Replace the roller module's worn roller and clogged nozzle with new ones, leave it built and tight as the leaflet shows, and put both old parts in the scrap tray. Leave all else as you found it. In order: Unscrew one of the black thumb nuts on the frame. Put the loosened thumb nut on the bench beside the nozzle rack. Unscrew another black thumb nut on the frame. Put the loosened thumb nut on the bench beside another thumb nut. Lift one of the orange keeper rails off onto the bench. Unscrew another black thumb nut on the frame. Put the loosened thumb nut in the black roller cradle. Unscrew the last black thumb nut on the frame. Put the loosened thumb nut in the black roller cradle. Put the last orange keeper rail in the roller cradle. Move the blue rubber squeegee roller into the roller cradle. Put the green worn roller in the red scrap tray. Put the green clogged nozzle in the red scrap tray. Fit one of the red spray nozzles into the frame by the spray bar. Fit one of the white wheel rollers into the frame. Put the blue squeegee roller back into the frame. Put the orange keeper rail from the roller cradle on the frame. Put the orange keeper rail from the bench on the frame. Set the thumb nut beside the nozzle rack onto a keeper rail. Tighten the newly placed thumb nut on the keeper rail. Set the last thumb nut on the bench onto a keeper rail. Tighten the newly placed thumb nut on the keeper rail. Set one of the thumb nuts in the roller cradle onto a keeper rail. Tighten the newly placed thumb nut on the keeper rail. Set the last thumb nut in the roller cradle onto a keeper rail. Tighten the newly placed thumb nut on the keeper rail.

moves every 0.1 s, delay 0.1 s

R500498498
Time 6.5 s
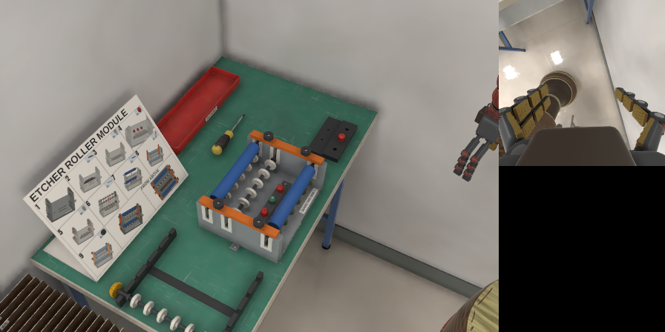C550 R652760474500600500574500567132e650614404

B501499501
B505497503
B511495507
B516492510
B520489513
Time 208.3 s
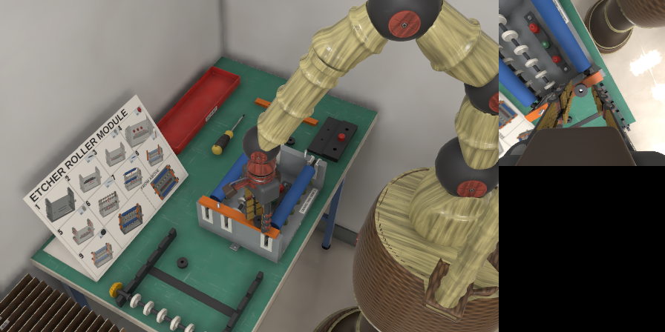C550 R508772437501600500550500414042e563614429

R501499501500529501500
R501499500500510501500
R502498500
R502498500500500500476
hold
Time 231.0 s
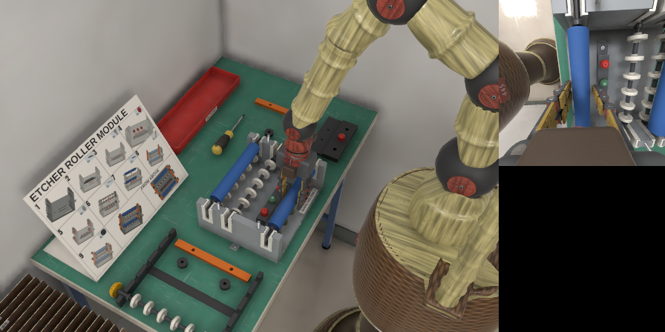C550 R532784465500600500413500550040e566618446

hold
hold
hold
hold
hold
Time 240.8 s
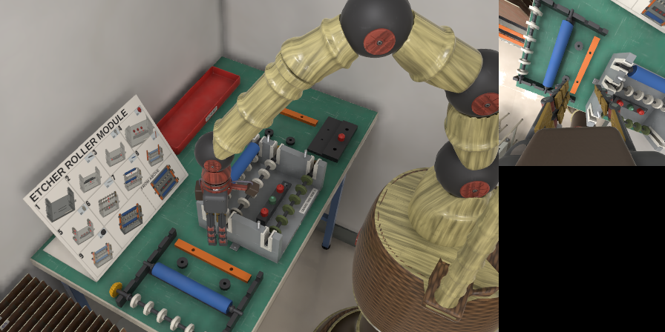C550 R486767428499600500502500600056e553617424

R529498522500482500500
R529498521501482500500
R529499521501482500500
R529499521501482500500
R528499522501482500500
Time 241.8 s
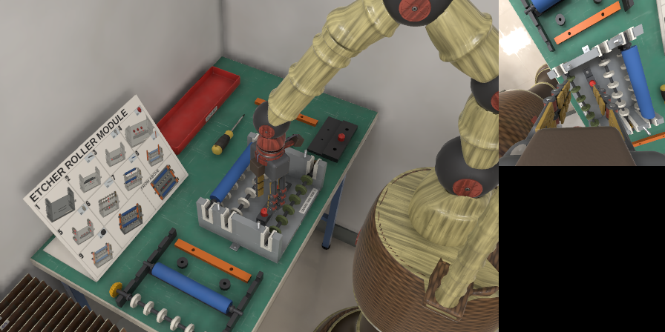C550 R516768452499600499438500578050e569611435

R532522521501481499500
R532522521501481500500
R530520520500483500500
R519512512501490500500
R507503504
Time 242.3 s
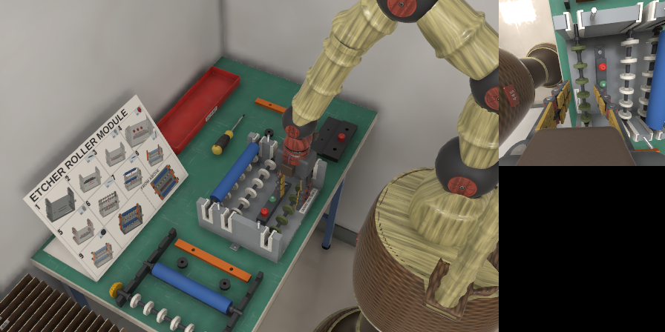C550 R532781463499600499415500552050e569616444

hold
hold
R500499500500500500500
hold
R501502501
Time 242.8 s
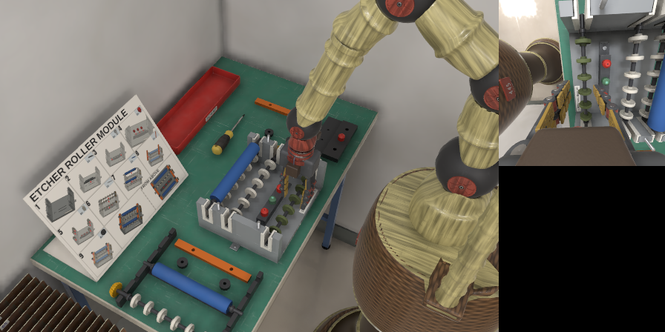C550 R533782464499600500413500550050e569616445

R501508501
R501514500
R501515500
R501515500500500500500
R500514501
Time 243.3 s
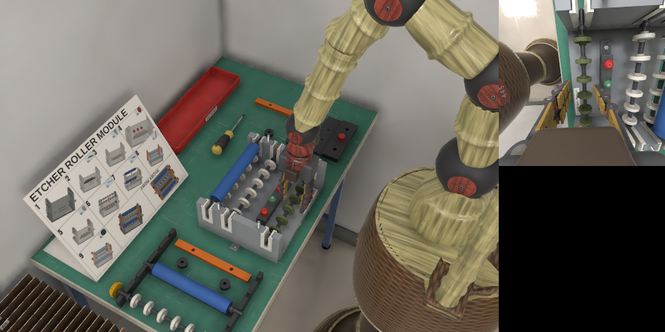C550 R533786464500600500413500550050e565620447

R501510500
R502504500
hold
hold
R501499500500500500460
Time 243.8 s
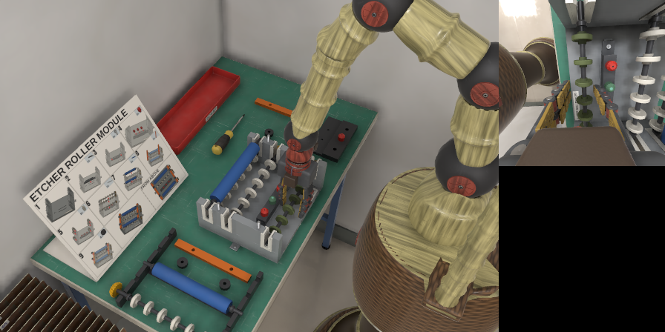C550 R533792464500600500413500550050e561624449

hold
hold
hold
hold
hold
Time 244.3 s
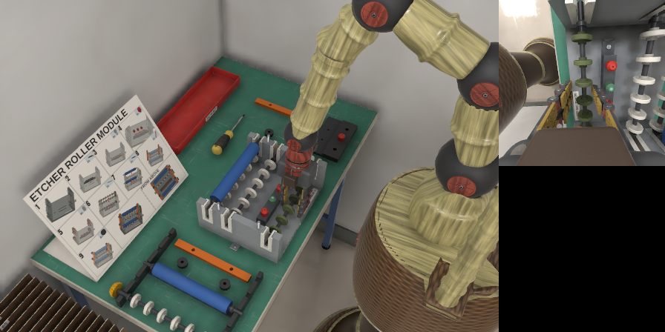C550 R533792464500600500413500550038e561624449

hold
hold
R500498501
hold
hold
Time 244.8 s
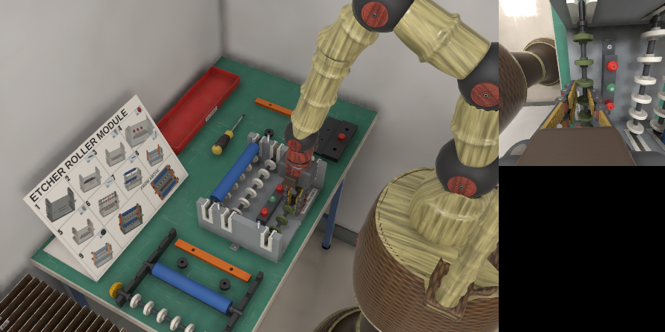C550 R533792464500600499413500550021e561624449

hold
R500496501
R500494501
R500492501
R500492501
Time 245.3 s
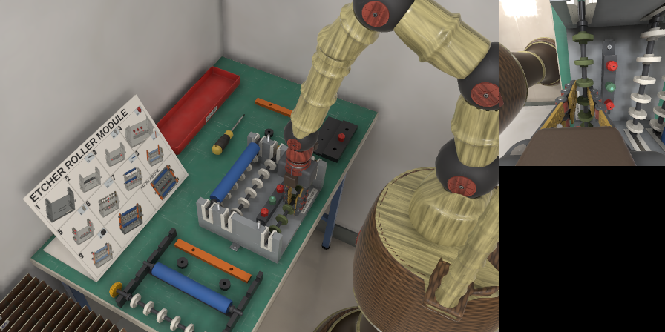C550 R533792464500600499413501550021e561623449

R500493501
R501494501
hold
hold
hold
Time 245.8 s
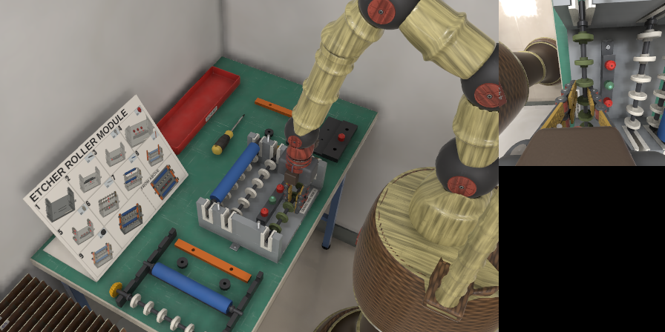C550 R533789464500600499413500550021e563622448

R500492501
R501486501
R501483501
R501483501
R500483501
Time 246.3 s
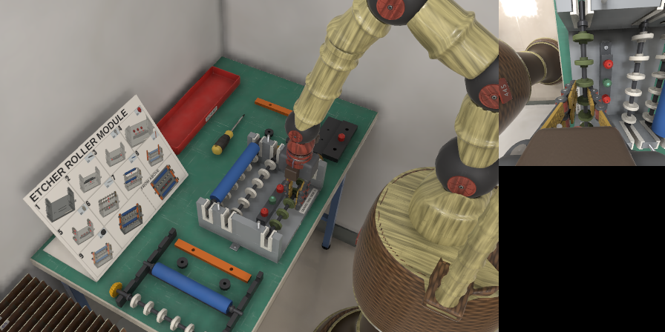C550 R533784464500600499413500550021e566619446

R500483500
R500484500
R502483500
R502477500
R502472500
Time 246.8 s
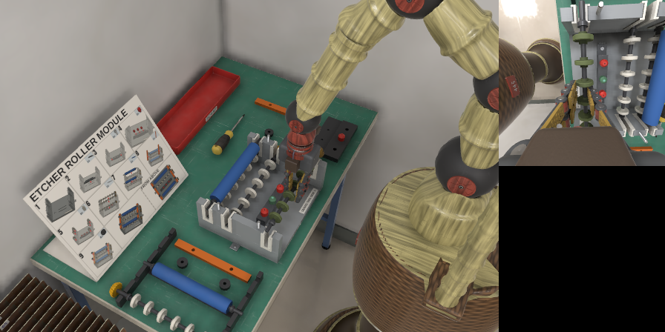C550 R533777464500600500413500550021e572613443

R501470500
R501473500
R501483500
R501493500
hold
